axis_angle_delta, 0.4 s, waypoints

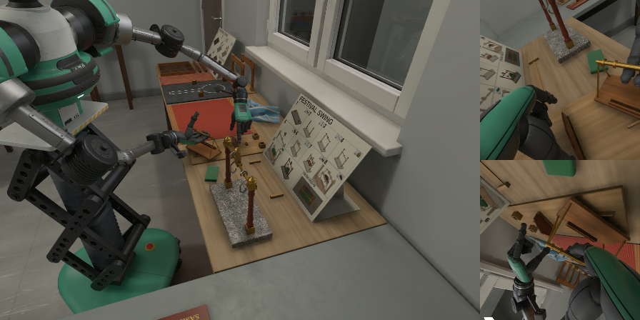R 353 291 158, 51 73 45, 11 46 -88, 96, tips 15 -26 115, 21 119 116, 4 120 118, -12 120 114, -28 116 93. L 469 382 69, -17 -9 -98, -45 89 0, 72, tips 15 12 123, 15 -106 124, 6 -44 75, -10 -40 66, -21 -39 59. Base. Camera 643 -688 697, -12 81 -58, 99 15 1

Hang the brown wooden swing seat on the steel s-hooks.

right position: 0.0 0.0 2.8; rotation: 0.10 -0.69 -0.72 0.5; thumb: 0.0 0.0 0.0; index: 0.0 0.0 0.1; middle: 0.0 -0.1 0.0; ring: 0.0 0.0 0.0; little: 0.0 -0.1 0.0
left position: 0.0 0.0 0.0; gripper: 7.2; thumb: 0.0 -0.1 0.0; index: 0.0 0.0 0.0; middle: 0.0 0.0 0.0; ring: 0.0 0.0 0.0; little: 0.0 -0.1 -0.1
base: 0.0 0.1 0.0
